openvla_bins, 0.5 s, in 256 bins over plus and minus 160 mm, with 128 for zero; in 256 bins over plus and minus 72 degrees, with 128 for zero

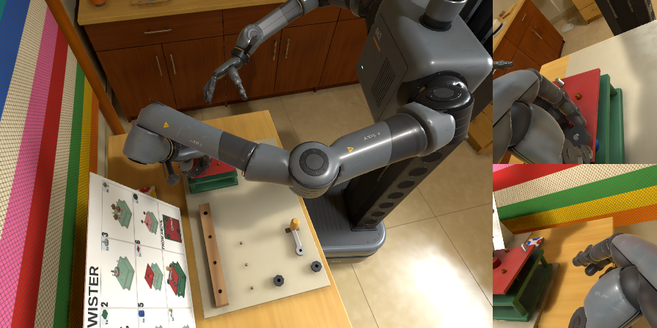R -66 -218 994, 11 99 7, -99 12 -7, 96, tips 17 -13 122, 29 106 123, 6 107 125, -18 107 121. L -138 15 839, -2 54 84, -71 58 -40, 18, tips 17 -29 123, 25 -64 125, 6 -63 124, -14 -43 56. Base. Camera 827, 2 -55 -84

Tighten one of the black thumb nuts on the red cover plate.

128 128 128 128 128 128 255 128 128 128 128 128 128 128 128 128 128 128 128 128 129 128 128 129 129 53 128 140 131 129 121 130 128 122 130 128 128 128 128 128 128
